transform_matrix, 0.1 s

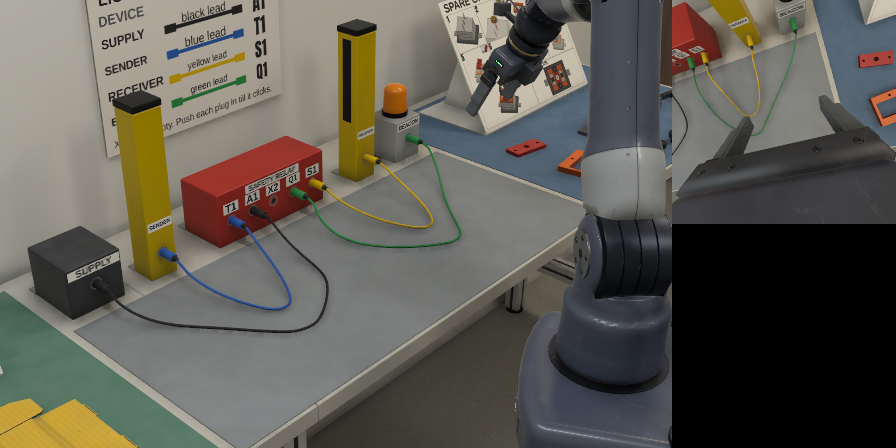R 292 -478 1015, 40 -23 -89, -49 -87 0, 97. Base. Camera 147 1142 1660, 23 -84 -49, -97 -25 -1
matrix: 0.776 -0.488 0.399 0.292 -0.431 -0.873 -0.227 -0.478 0.459 0.004 -0.888 1.015; gripper: 0.097
base: 0.000 0.000 0.000

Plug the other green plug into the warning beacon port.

matrix: 0.778 -0.488 0.396 0.270 -0.435 -0.873 -0.220 -0.444 0.453 -0.001 -0.891 1.024; gripper: 0.110
